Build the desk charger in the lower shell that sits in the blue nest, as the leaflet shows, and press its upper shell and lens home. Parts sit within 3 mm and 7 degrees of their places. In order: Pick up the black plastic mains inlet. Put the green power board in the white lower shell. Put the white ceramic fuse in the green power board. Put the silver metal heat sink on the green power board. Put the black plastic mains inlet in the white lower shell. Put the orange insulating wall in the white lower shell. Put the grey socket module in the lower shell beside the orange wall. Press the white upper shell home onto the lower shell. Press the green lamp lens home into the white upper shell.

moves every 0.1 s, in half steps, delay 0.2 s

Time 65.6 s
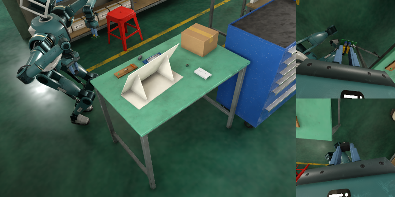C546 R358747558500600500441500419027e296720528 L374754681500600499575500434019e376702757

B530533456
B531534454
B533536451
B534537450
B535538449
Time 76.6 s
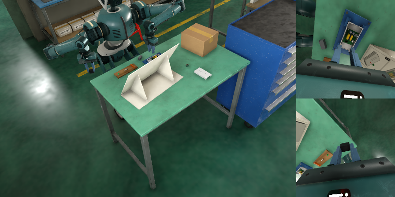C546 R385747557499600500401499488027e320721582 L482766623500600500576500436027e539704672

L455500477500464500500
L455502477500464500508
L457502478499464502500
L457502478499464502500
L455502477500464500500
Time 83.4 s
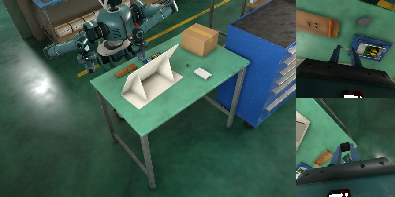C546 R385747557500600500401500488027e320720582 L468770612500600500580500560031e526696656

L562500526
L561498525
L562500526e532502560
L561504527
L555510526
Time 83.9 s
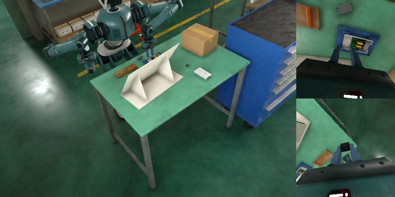C546 R385747557499600500401500488027e320720582 L485770619500600500580500560031e536698671

L541524518
L522536510
L511534502
L503524499
L499512497
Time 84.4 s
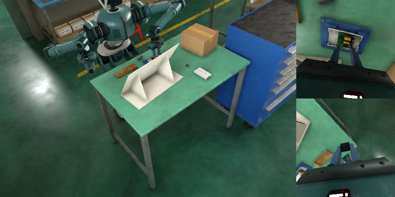C546 R385747557499600500401499488027e320720582 L494776623500600500580500560031e540702678

hold
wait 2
L502502501
L503504499
L504506498
L502508497
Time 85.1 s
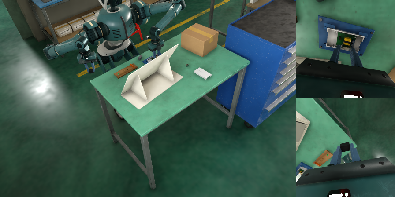C546 R385747557499600500401499488027e320720582 L494778622500600500580500560031e540703678

L501510498
L500510500
L500506500
L500504500
hold
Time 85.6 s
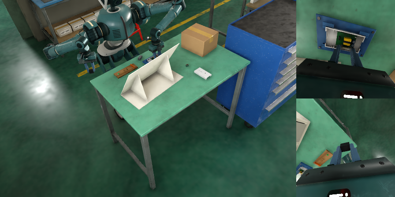C546 R385747557499600500401499488027e320720582 L494780622500600500580500560031e541704677

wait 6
L500504500
hold
L500506500
hold
hold
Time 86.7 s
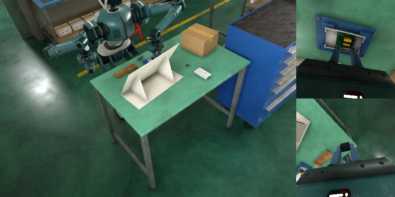C546 R385747557499600500401500488027e320720582 L494780622500600500580500560031e541704677

L500506500
hold
hold
hold
hold
hold
hold
L501506498
L501508498
hold
L501510498
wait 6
L501506498500502500490
L503504499
L503502499
L501500498498500499515
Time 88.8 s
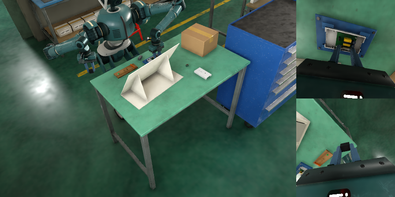C546 R385747557499600500401500488027e320720582 L494781622500600500580500560031e541704677

L501500498498500499506
L501500498500500500500
hold
L500498500
L499494502
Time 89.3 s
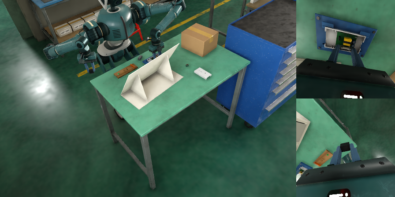C546 R385747557499600500401499488027e320720582 L495780622500600500580500560037e541704677

L501490503
L502490501
L501490498
hold
hold
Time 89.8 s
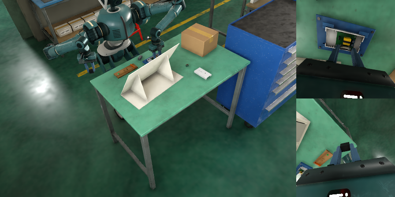C546 R385747557499600500401499488027e320720582 L495779622500600500580500560037e541703678

hold
L500500500500500500475
hold
hold
hold
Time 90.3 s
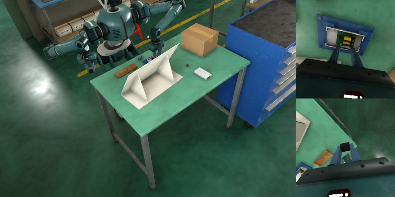C546 R385747557499600500401499488027e320720582 L495778622500600500580500560024e541703678

hold
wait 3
L500502500
L500504500
L500506500
L499506502
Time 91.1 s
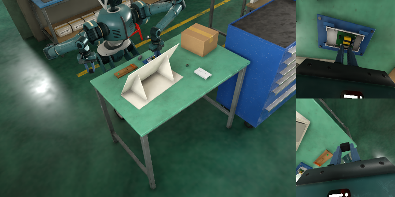C546 R385747557499600500401499488027e320720582 L495778622500600500580500560012e541704678

L500506500
L500506500
L500508500
L501510498
L500512500
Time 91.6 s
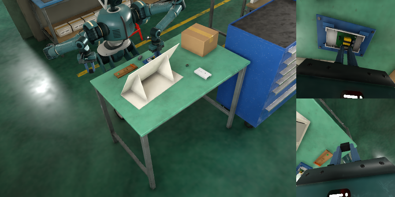C546 R385747557500600500401500488027e320720582 L495779622500600500580500560012e541704678

L500510500e499498497
L499510502
hold
hold
hold
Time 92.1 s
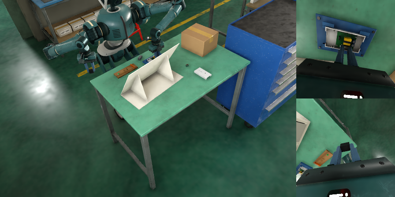C546 R385747557500600500401500488027e320720582 L495780622500600500580500560012e541703677

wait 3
L499498502
L501484503
L506456502
L515436506
L536442515500506500500
L556460524500512500508
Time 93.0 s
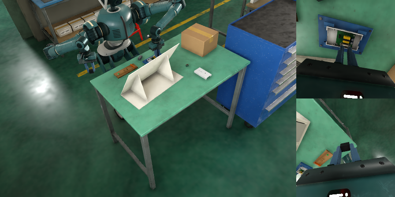C546 R385747557499600500401500488027e320720582 L496772623500600500580500560012e541701681

L570476528500514500500
L575484529500514500519
L576490527500514500500e508510563
L576492520500512500500
L575496500501510498500
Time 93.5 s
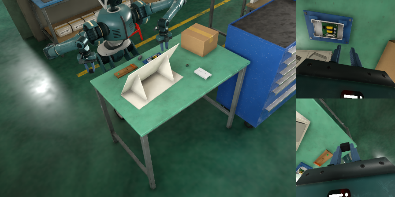C546 R385747557499600500401500488027e320720582 L513765629500600499587500550034e544702698

L571500478501508498500
L563506458
L556508446
L552510438
L550512435
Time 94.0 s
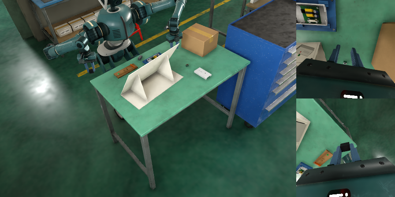C546 R385747557499600500401499488027e320720582 L529765625500600500589500545034e545704699

L548512433e492500441
L547512435
L546516437
L543522440
L532532454
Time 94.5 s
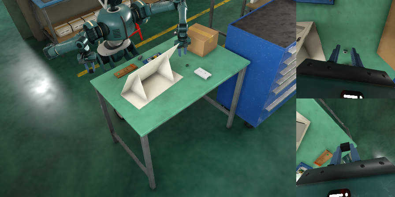C546 R385747557499600500401499488027e320720582 L543769607500600500589500545034e543706681

L518540474
L508538488
L503528495
L501514498
hold
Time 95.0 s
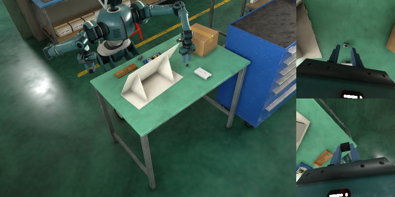C546 R385747557499600500401499488027e320720582 L548777600500600500589500545034e541711674

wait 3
L501504498500502500493
L502508497
L502514497500504500500
L503518495500506500500
L503520495500506500500
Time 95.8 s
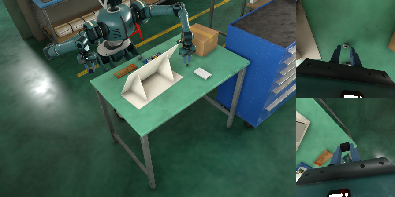C546 R385747557499600500401499488027e320720582 L548779599500600500590500544027e541712674

L504520498
L503518499
L502516501
L500510500
L500506500
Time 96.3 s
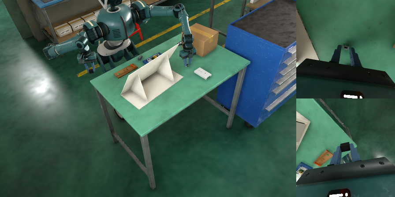C546 R385747557499600500401499488027e320720582 L549784599500600500591500541027e541714672

hold
hold
hold
L500500500500502500473
hold
L500500500500500500500
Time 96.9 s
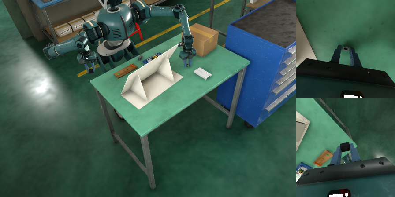C546 R385747557499600500401499488027e320720582 L549785599500600500591500541027e541715672

hold
hold
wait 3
L498488503
L497472505
L493448510
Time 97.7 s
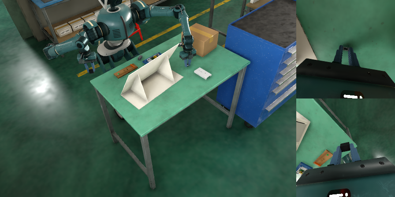C546 R385747557499600500401499488027e320720582 L549785599500600500591500541018e541714673

L487434515
L478434529500504500500
L466446542502508501500e507466543
L458464554502514501500
L454480561502518501500
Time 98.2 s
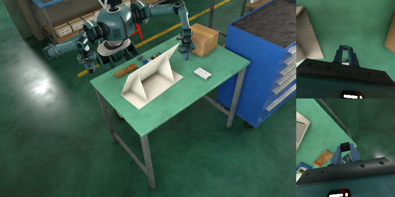C546 R385747557499600500401500488027e320720582 L545771603501600499592500539018e542707680

L453490565502520501500
L453492565502518501500
L452494567500518500500
L450494565499518502500
L447494560501520503500e502496547
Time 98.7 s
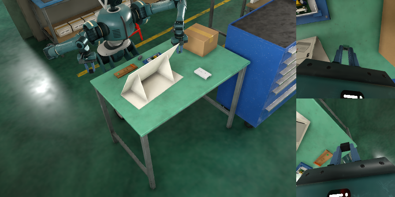C546 R385747557499600500401500488027e320720582 L533766619501600500597499524018e545705695

L445494549502522501500
L446496533502526501500
L452498518502532501500
L455498506502534501500
L456502497500536500500
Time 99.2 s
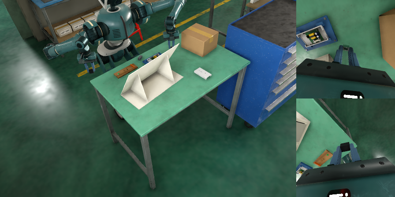C546 R385747557499600500401499488027e320720582 L520765632500600500600500504018e545704703

L455504491500536500500
L453506487500536500500
L452504485499536502500e493490464
L454504486499536502500
L456504487500536500500
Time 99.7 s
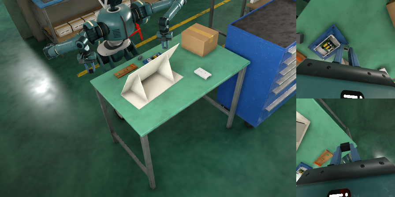C546 R385747557499600500401499488027e320720582 L507765630500600500596500472018e544703695

L456506487500536500500
L454506486500536500500
L454504486499534502500
L457504488499534502500
L462504488500536500500
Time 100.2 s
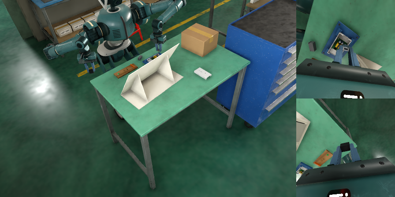C546 R385747557499600500401499488027e320720582 L497767627500600500583500445018e543702687

L468506490500536500500
L471512490500532500500e490498469
L474524492500518500500
L477534494500506500500
L485534497
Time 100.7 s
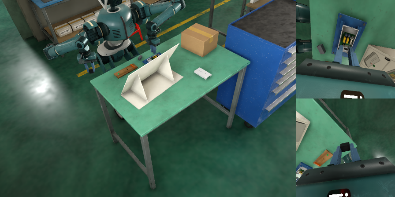C546 R385747557499600500401499488027e320720582 L487768624500600500562500422018e540702677

L494526498
L500514500
hold
L500500500
hold
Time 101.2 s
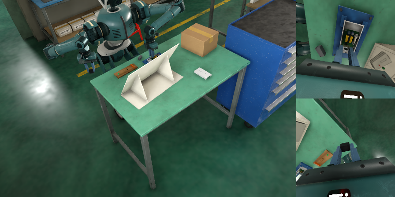C546 R385747557499600500401499488027e320720582 L484775623500600500560500420018e539705673

hold
L500502500
L500504500
L500504500
L500504500
L500504500
L500506500
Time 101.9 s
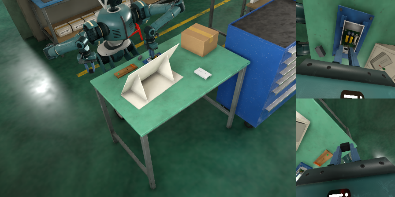C546 R385747557499600500401499488027e320720582 L484776623500600500560500420018e539705673

L500506500
L500506500
L500504500
L500504500
L500504500
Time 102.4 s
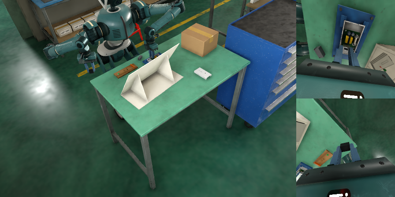C546 R385747557499600500401499488027e320720582 L484777623500600500560500420018e539706672

L500506500
L500506500
L500504500
L500504500
L500504500
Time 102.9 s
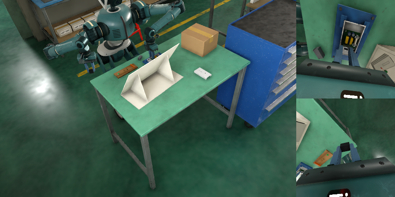C546 R385747557499600500401499488027e320720582 L484779623500600500560500420018e539706672

L500504500
L500504500
L500504500
L500504500
L500504500
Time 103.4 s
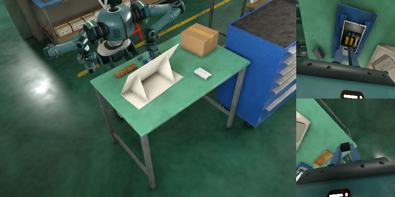C546 R385747557499600500401499488027e320720582 L484780623500600500560500420018e539707672

L500504500
L502504501
hold
hold
L500500500
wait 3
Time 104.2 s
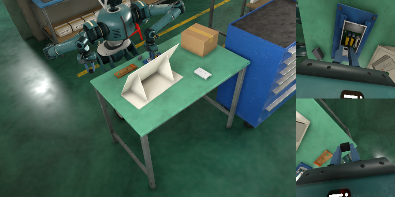C546 R385747557499600500401499488027e320720582 L484780623500600500560500420018e539707672

hold
hold
L500500500500500500514
L500500500500500500506
hold
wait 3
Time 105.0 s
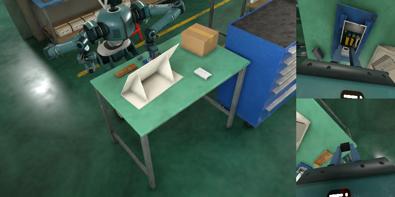C546 R385747557499600500401499488027e320720582 L484780623500600500560500420024e539707672

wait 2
R512500508500504500500 L500484500
R528502516500508500500 L503464499
R547506530500512500500 L502436501
R561510539500516500500 L500414500
R568508546500520500500 L502402501
R569506547501520498500 L505402503e493454524
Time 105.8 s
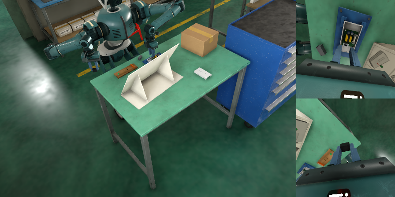C546 R393748562499600500400499496027e325718577 L484768624500600500560500420024e539702674

R569506545501520498500 L514408515
R567508543501520498500 L526416530500502500500
R569508547500520500500e563470465 L542434548500508500500
R569506547500520500500 L555456564500514500500
R571506546500520500500 L561478573500518500500e522520600
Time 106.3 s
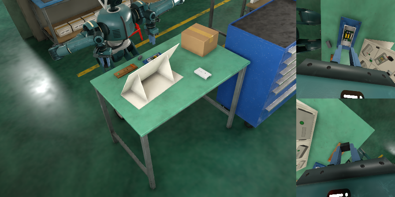C546 R411750574499600500401499515027e339712567 L489745629500600499558499419024e540694686

R567508543501520498500 L563492574502516501500
R567508543501520498500 L566500574503516499500
R566508545499520497500 L566502574501514498500
R566506542498520499500 L563502574501514498500
R566506542500520500500 L561502573501514498500
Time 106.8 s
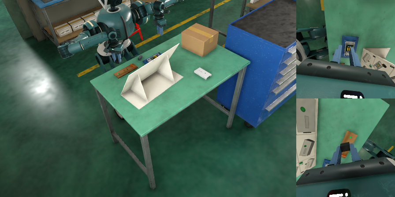C546 R429752586499600500405499532027e359705560 L506742649499600499546500411024e544703713

R568508542500520500500 L561500573501514498500
R570508543501520498500 L561500573500514500500
R570510543501520498500e585480507 L561500573502516501500
R564510541500520500500 L561500571503514499500
R546506529500514500500 L544500549501510498500
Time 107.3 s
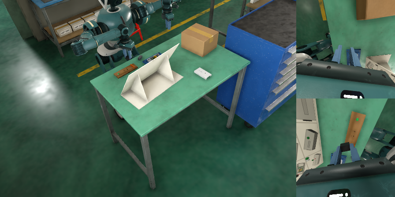C546 R447754597499600500413499549027e382700559 L522743668499600499534499406024e539716737

R525502517 L524498529
R513502509501504498500 L511498515501502498500
R512500508 L511500512501502498500
R512500508498504499500 L513500513500502500500
R512500508 L513500513500502500500
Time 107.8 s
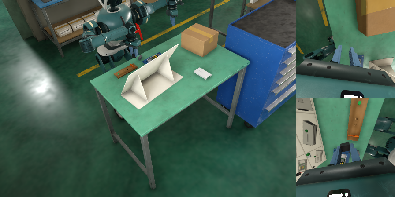C546 R454755602500600501417499556027e392699561 L529742677500600500529500404024e535720744

R512502508500504500500 L511500512500504500500
R514502507 L511500512
R514502507500504500500 L513498513500502500500e490496515
R512500508 L513498513500502500500
R513502509500504500500 L513500516500504500500
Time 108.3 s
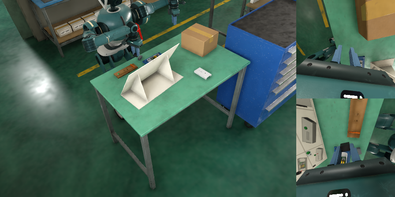C546 R458755604500600500419500558027e396698562 L532742680500600499526500404024e533722747

R530506520500508500500 L524502529500506500500e480498525
R552506533500516500500e558500525 L538498543500508500500e470492537
R566508542500520500500 L537498542500508500500
R567512543500520500500 L530494535
R567504543499520497500 L516490518501504498500
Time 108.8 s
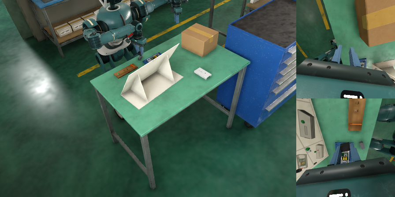C546 R468757611499600500425499566027e408697566 L538743688499600499521500402024e527722754

R566508542499522497500
R564510541501520498500 L502500501
R564514541500516500500
R561522542500510500500
R560532543
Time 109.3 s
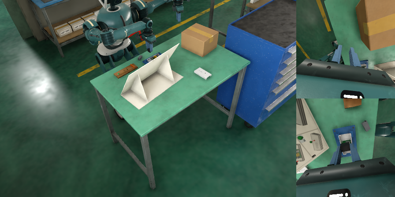C546 R485759622499600500438500578027e425698577 L540742690500600500520500402024e526721755

R556542543
R552548541
R536554529
R519556515
R507546505
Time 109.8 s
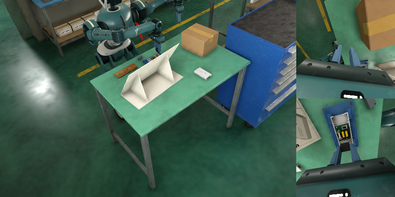C546 R498770632499600500439499579027e439705588 L540742690500600500520500402024e526721755

R502532501
R501516498
R500506500
hold
R500500500
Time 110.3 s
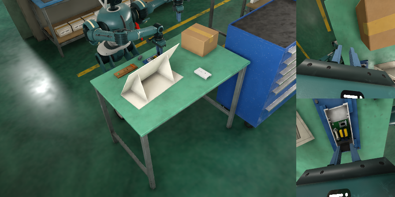C546 R499778633500600500439500579027e440709589 L540742690500600500520500402024e526721755

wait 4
R503500499
hold
R500502500
R500504500
R500504500
R500504500
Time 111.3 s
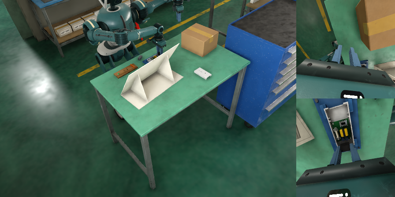C546 R499778633500600500439500579027e440709589 L540742690500600500520500402024e526721755

R500504500
R500504500
R500504500
R500504500
hold
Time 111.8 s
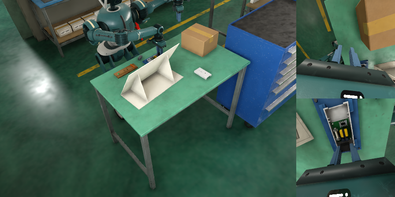C546 R499779633500600500439500579027e440710589 L540742690500600500520500402024e526721755

R501502498
R501504498
hold
R501504498
R501504498
